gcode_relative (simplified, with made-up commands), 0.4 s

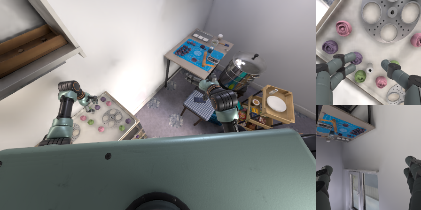R 500 -269 1199, 91 0 -42, 0 100 0, 126, tips 0 -75 146, 12 74 147, -12 74 147. L 472 438 961, -1 -1 -100, -100 4 1, 45, tips 0 32 145, 12 -31 147, -12 -31 146. Base. Camera 115 -3 1658, 43 -3 -90, -7 -100 0

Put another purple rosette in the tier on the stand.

T2 G91 G1 X33.0 Y26.1 Z-12.0 A0.2 B0.2 C1.9 S45.5
